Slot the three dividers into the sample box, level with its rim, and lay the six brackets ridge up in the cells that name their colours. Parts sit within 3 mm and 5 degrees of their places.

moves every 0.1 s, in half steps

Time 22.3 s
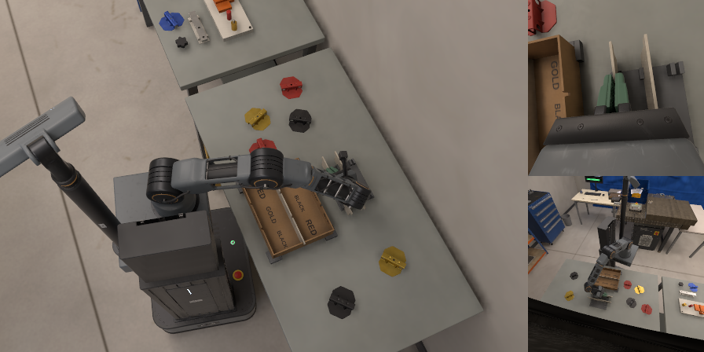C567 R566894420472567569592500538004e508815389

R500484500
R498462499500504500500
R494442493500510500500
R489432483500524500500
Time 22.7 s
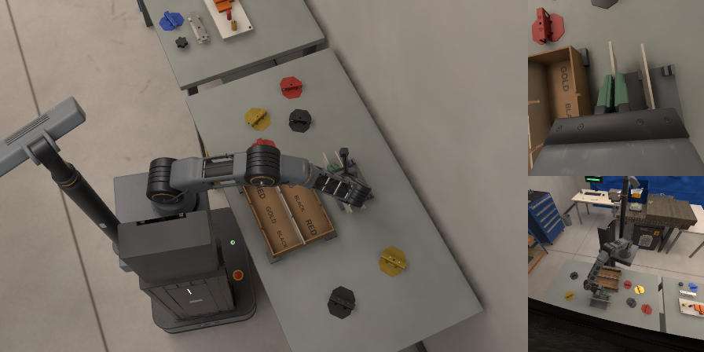C567 R565886420474567570594500535004e506809389

R481438472498540501500
R474458462498554501500
R469478453498564501500
R468492447498568501500
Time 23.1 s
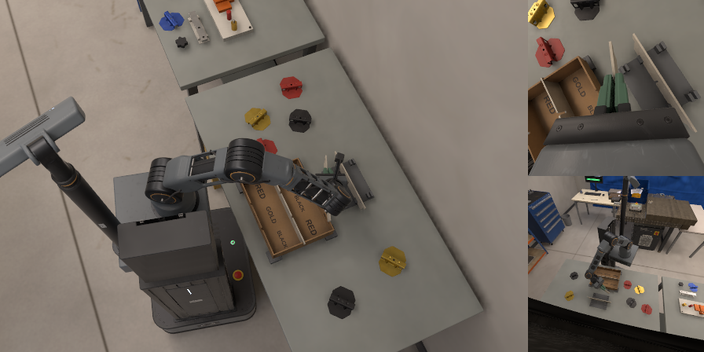C567 R561877412500567574600500499004e494791384

R467498443496572501500
R465500444496572501500
R467500445496572501500
R467500443496570501500
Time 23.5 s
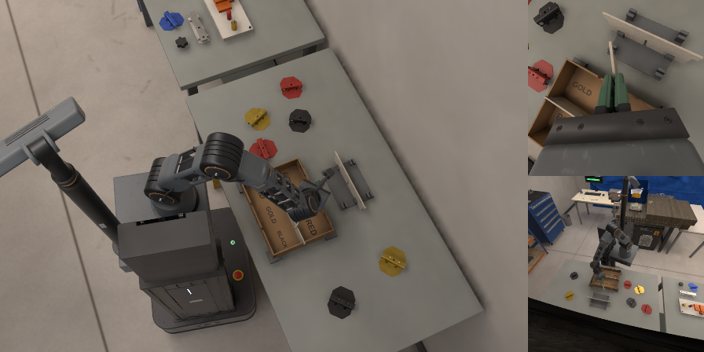C567 R553877399541569560583500444004e480779382

R464502442496570501500
R464502442497568503500
R468502447499562502500
R476502461499548502500
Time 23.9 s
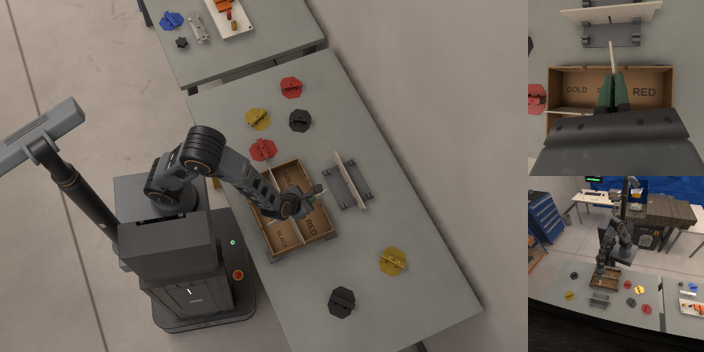C567 R546877388560570537552500415004e469772382

R484504473498532501500
R492508488498516501500
R498514494500506500500
R502510499500502500500
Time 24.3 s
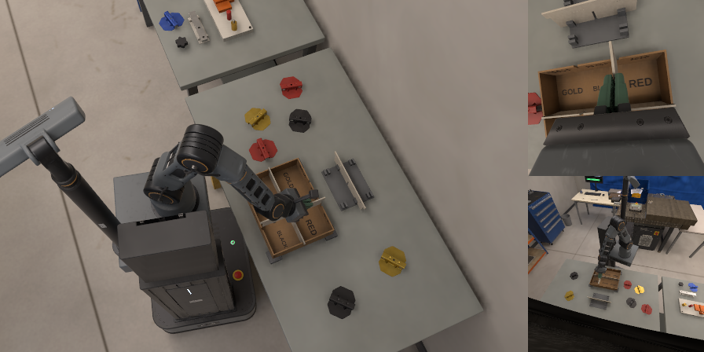C567 R544879385565571527538500408004e467772383

R502504499
hold
hold
R499504498502500499500
R499508496
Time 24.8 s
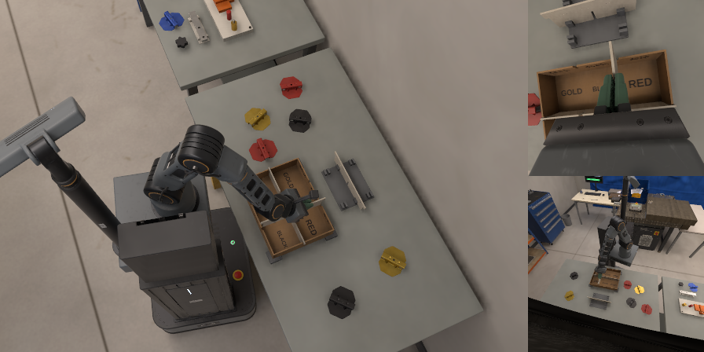C567 R544880384565571527538500408004e468772383

R499514496
R499518498
R500522500
R502522499
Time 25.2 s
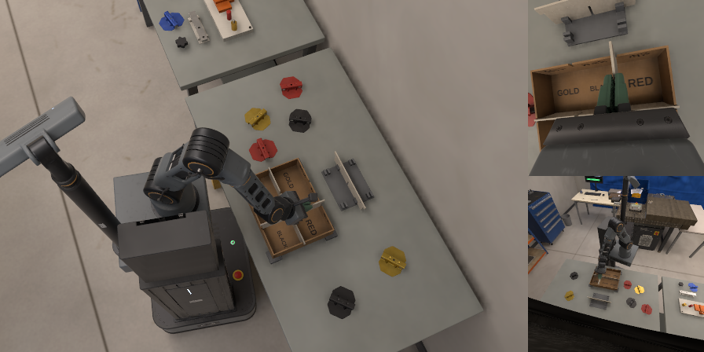C567 R543883384565571527538501408004e471774381

R502518501
R505514503
R503512503
R501516502
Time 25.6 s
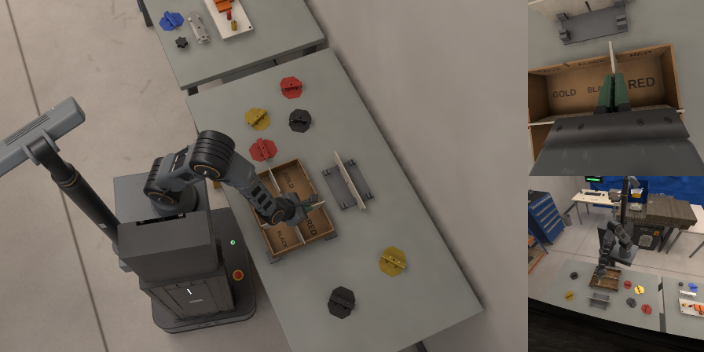C567 R544887384565571527538501408003e475776381

R498520499503500497500
R496522499504500493500
R498522499502500493500
R498522499501500496500
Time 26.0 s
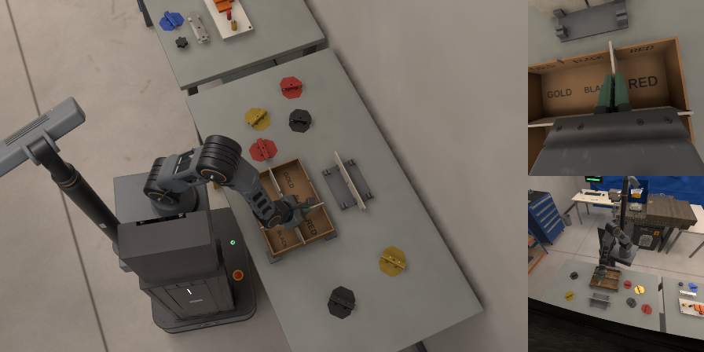C567 R544891384567568528538501408003e479779379

R499518498501500498500
R500512500
R501504502
hold
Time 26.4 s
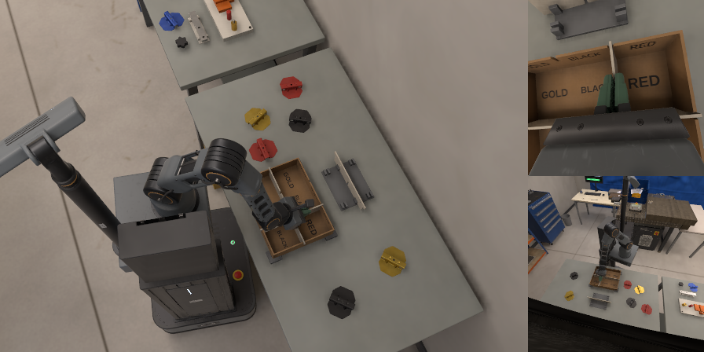C567 R544894384568567529538501408004e481781378

hold
hold
R500500500500500500513
hold
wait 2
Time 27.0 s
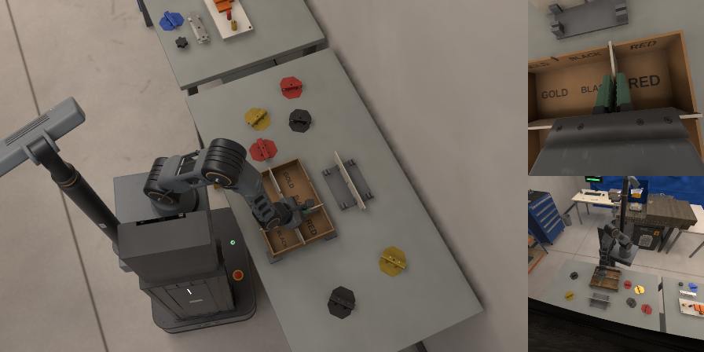C567 R544894384568567529538501408012e481781378

hold
hold
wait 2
R500492500500500500506
R500480500
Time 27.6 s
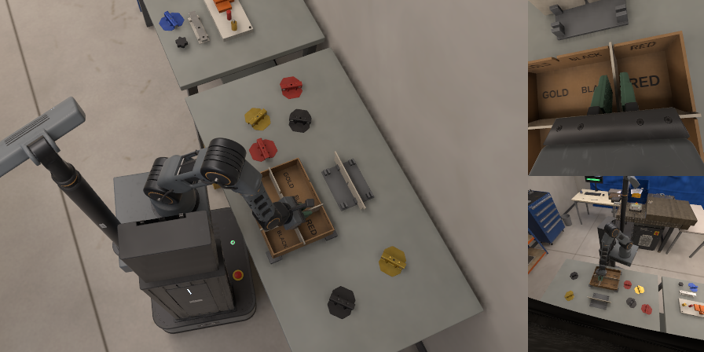C567 R544893384568567529538501408016e481780378

R504460505500494500500
R511448516500484500500
R526456532500468500500
R541474548500452500500
